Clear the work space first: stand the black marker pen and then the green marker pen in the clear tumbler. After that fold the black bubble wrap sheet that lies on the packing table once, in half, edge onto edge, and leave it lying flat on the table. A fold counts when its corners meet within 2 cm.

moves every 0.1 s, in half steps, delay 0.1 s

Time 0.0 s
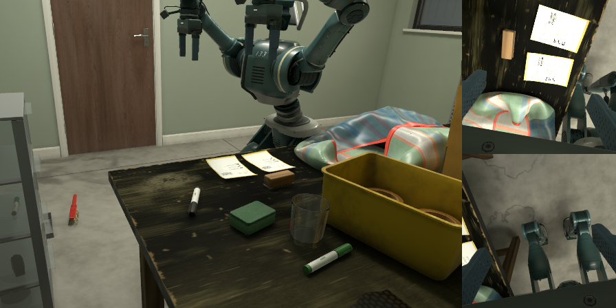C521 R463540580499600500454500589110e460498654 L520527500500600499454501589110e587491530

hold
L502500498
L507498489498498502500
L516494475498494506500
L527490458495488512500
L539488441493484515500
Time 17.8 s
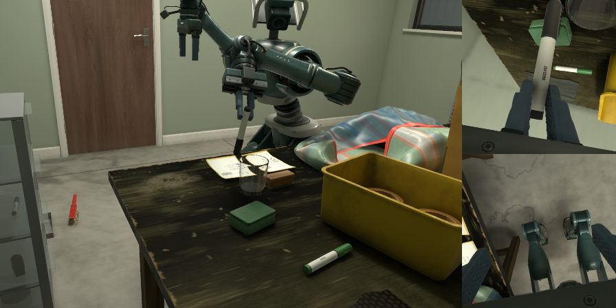C521 R463540580499600500454500589110e460498654 L512562466503569428598510515015e580547503

L514498503500528476500
L512498503500524480500
L508498501501518484500
L504500500501512490500
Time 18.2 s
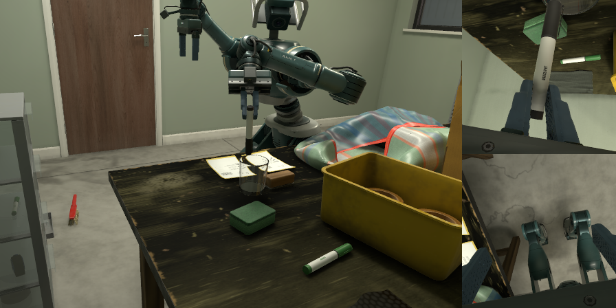C521 R463540580499600500454500589110e460498654 L514561466501569428600494496015e585546504

L502500500
hold
hold
L500522500
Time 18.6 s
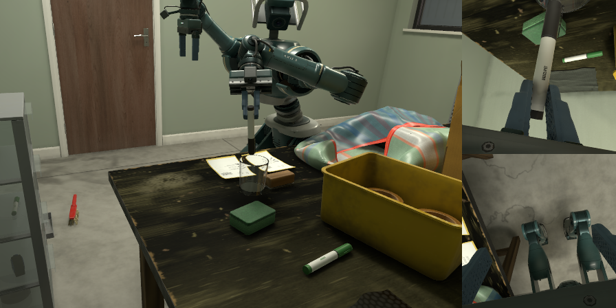C521 R463540580499600500454500589110e460498654 L515561467501569428599491492015e586546505

L500546500
L500568500
L500574500
L500572500
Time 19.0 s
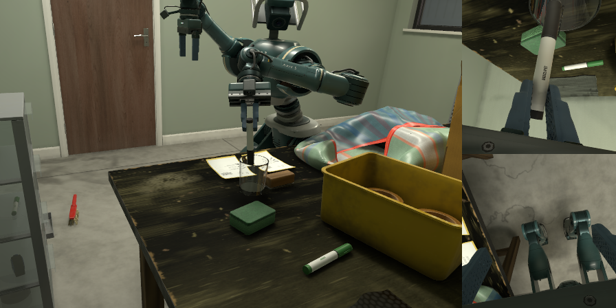C521 R463540580499600500454500589110e460498654 L515569466501569428599491493015e587547505

L500560500
L500546502
L500532502
L500518500
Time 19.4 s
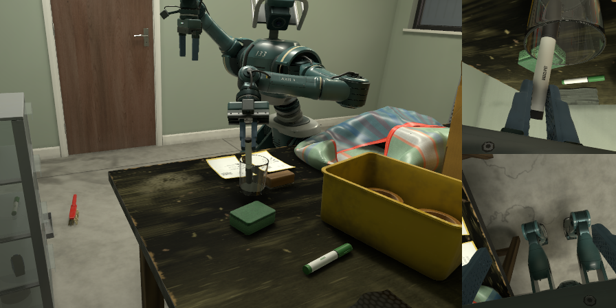C521 R463540580499600500454500589110e460498654 L515583467501569428599491493015e589549506

L500506500500500500520
hold
hold
hold
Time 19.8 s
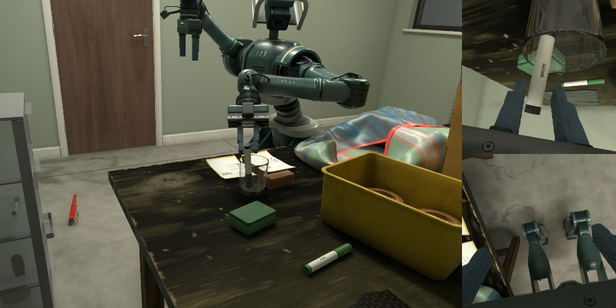C521 R463540580499600500454500589110e460498654 L515584467501569428599491493032e589549506

hold
hold
L500476504
L499448510500500500540
L499420512500500500540
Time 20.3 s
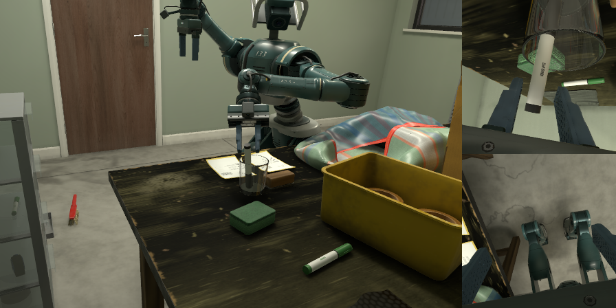C521 R463540580499600500454500589110e460498654 L515583467501569428599491493035e589549506

Re500500498 L502412502500498500540e488484497
L509436461498492502540
L514472419496488504540
L516500393496486504540
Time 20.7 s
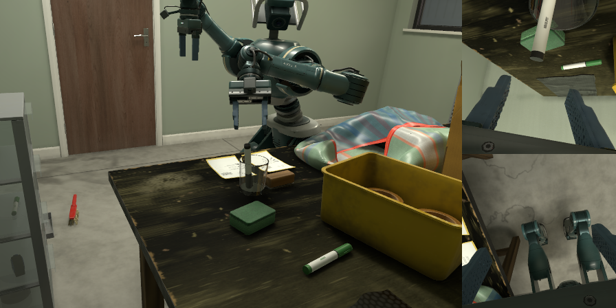C521 R463540580499600500454500589110e460498654 L515567466502569427600492495065e587547505

L517510389496486506536
L520516391496486506500
L524524394494486506500
L530532396496488504500
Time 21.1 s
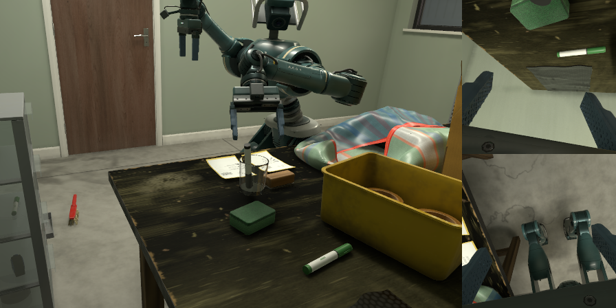C521 R463540580499600500454500589110e460498654 L519568443507567426600495505101e585547505

L538540401496490504500
L545548409496492504500
L549554416496494502500
L554560422498496502500
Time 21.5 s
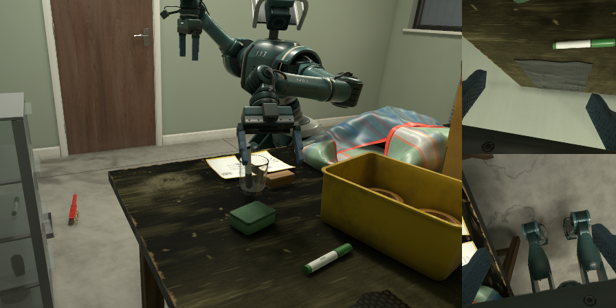C521 R463540580499600500454500589110e460498654 L527576423511566425599498513110e583549504

L556564426498498502500
L560568430498498502500e494506498
L559568432498498500500
L557564434498498500500
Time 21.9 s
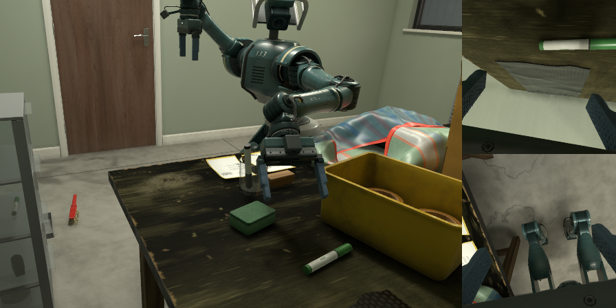C521 R463540580499600500454500589110e460498654 L538588407512565425599499516110e582551504

L555562438500498500500
L544550449500498502500
L531536464
L515520483498500500500
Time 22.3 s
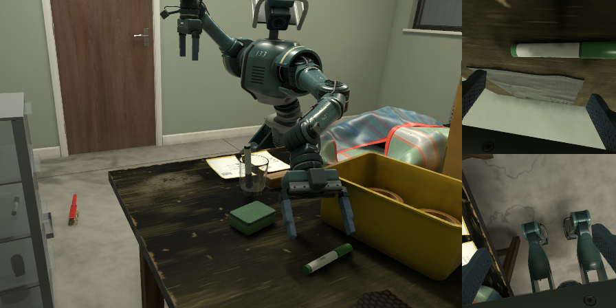C521 R463540580499600500454500589110e460498654 L549600395514565425598500517110e574555503

hold
hold
hold
L500522498
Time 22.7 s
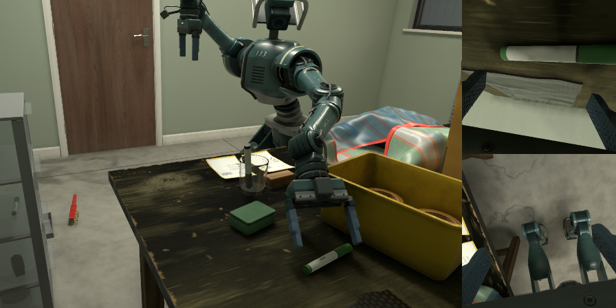C521 R463540580499600500454500589110e460498654 L551603393513564425598500517110e572556503

L500540496
L498548500502498500500
L495540508502496500500
L486524519504492502500
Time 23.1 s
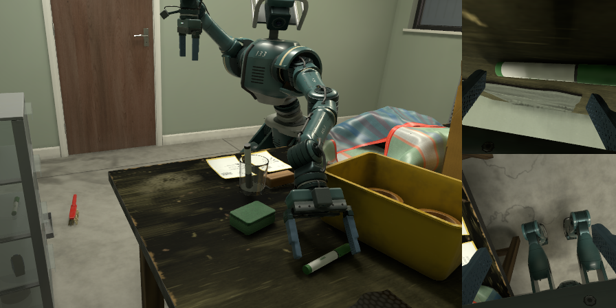C521 R463540580499600500454500589110e460498654 L551609392514565425598500518110e568559503

L482510531508488503496
L479500534510486503500
L477498534512488503485
L475500534516490503500
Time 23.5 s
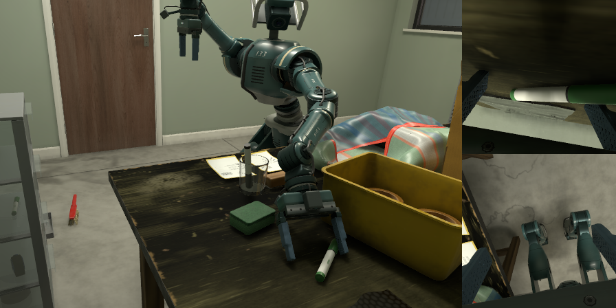C521 R463540580499600500454500589110e460498654 L548612397518568429597500525106e569559503

L473502534520492504479
L469502532520496506500
L468502528518498505477
L466502519516500505500
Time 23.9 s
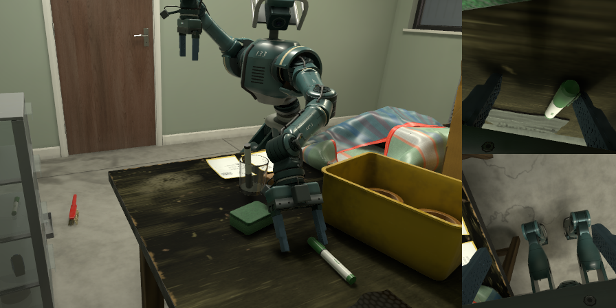C521 R463540580499600500454500589110e460498654 L542612404520577439595500531076e567558503

L467500511514502505500
L481500507508502503500
hold
hold
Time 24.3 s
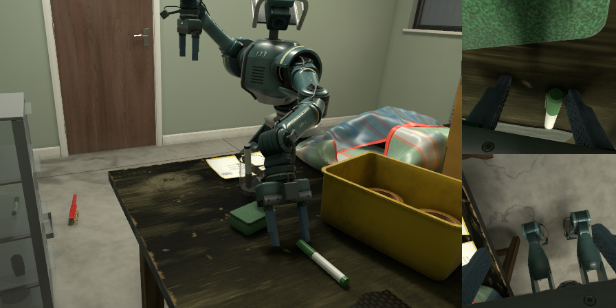C521 R463540580499600500454500589110e460498654 L537612407517583446595500530060e561558503

L500500498500500500488
hold
hold
hold
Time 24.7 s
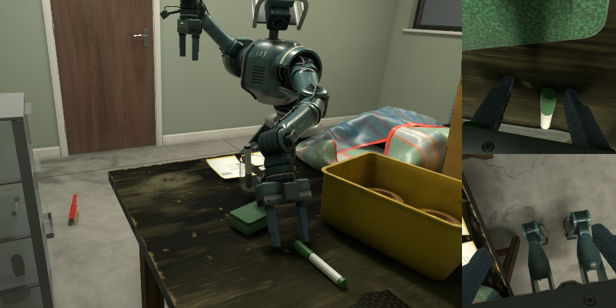C521 R463540580499600500454500589110e460498654 L537613407517583447595500530050e561558503

hold
hold
L509500493496496498500
L517500485492492497500
L526502478488490497497
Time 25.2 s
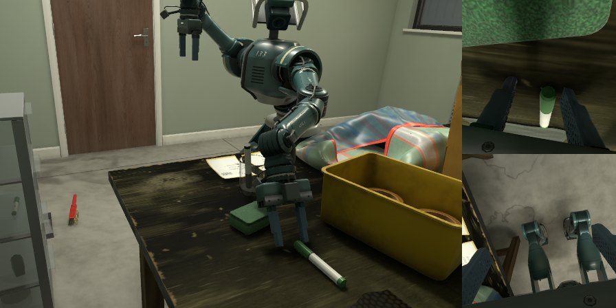C521 R463540580499600500454500589110e460498654 L538612406519582445595500532048e560558503

L528502476486488495497
L524502478488490495500
L515500483492492497500
L511500491496496498500
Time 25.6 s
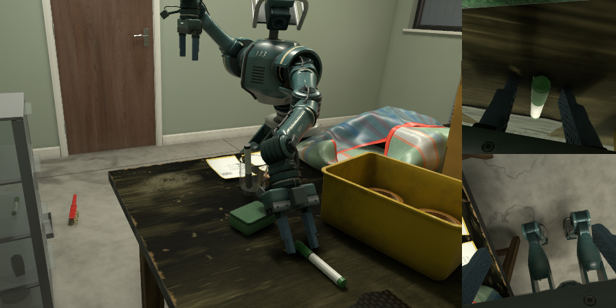C521 R463540580499600500454500589110e460498654 L543613402525576440592500539045e556559504

hold
hold
L500500500500500500460
L500502500500500500460
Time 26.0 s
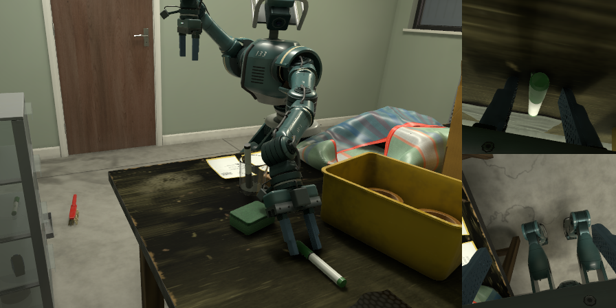C521 R463540580499600500454500589110e460498654 L543613401526576440592500540043e553560504

L500502500500500500461
L500498500
L500476504
L497450510
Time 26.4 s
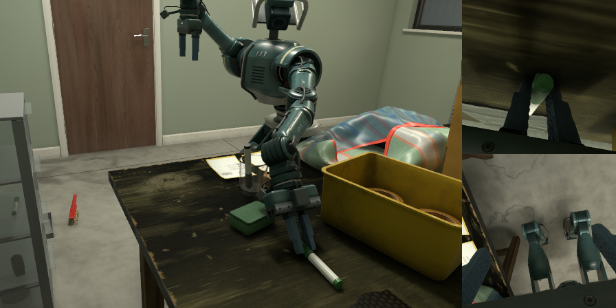C521 R463540580499600500454500589110e460498654 L543613401526576440592500540017e553560504

L496424524504498506500
L495410536509496511500e567454491
L494412548515492517500e558456497
L494424556520490524500e550464500
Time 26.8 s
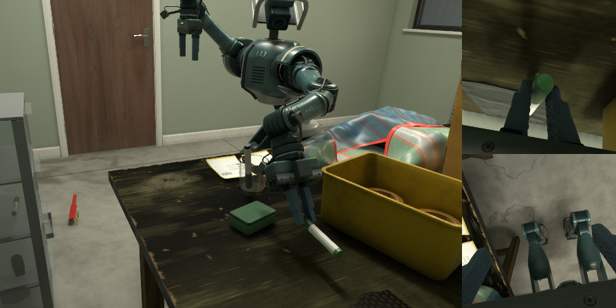C521 R463540580499600500454500589110e460498654 L542597407523579444591503541017e566553502

L497438560524490528500
L497448560526490528500
L495454558526488528500
L496454558526488528500
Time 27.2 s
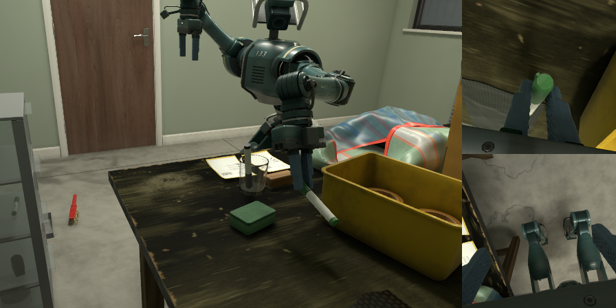C521 R463540580499600500454500589110e460498654 L542584419511590459586512549017e576547503

L495456558526490530500
L494460558526490530500
L492464558526488528500
L490466557526488528500
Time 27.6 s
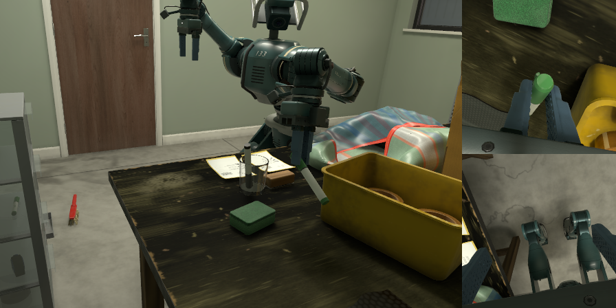C521 R463540580499600500454500589110e460498654 L541576431493597476579520559017e583545504

L488470555524490528500
L488472555524490528500
L486476555526490526500
L484478555526490528500
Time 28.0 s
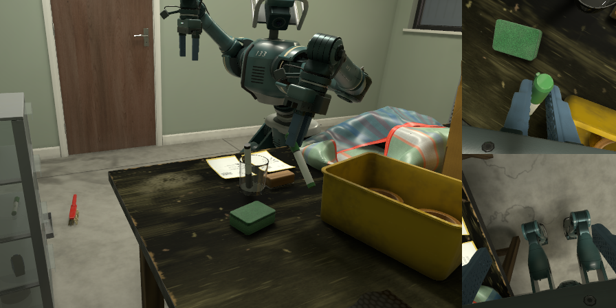C521 R463540580499600500454500589110e460498654 L538569443475596491569524568017e589545505

L484482553524490528500
L484484555524490528500
L482486555526490528500
L480488553526490528500
